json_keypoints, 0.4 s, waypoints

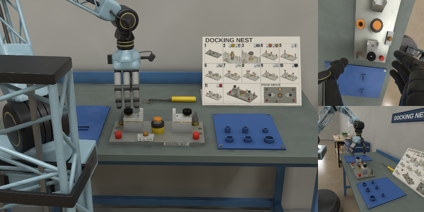R 532 -139 152, 0 -1 -100, -98 -18 0, 120, tips 0 -75 176, 30 68 178, 0 69 178, -30 68 178. Base. Camera -911 -463 750, 91 13 -40, 14 -99 -1
{"arm": {"points": [531.8, -137.6, 272.1, 600.6, -125.9, 151.9, 463.0, -151.3, 152.2], "thumb": [0.0, -74.7, 176.4], "index": [30.3, 68.1, 178.2], "middle": [0.0, 68.5, 178.4], "ring": [-30.3, 67.7, 178.1]}, "base": [0.0, 0.0, 0.000]}

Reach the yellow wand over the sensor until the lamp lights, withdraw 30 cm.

{"arm": {"points": [626.5, -184.1, 262.0, 681.7, -172.7, 142.0, 571.3, -195.3, 142.1], "thumb": [0.0, -62.4, 176.5], "index": [30.3, 49.9, 178.2], "middle": [0.0, 50.9, 178.4], "ring": [-30.3, 48.7, 178.1]}, "base": [0.6, -0.1, 0.000]}
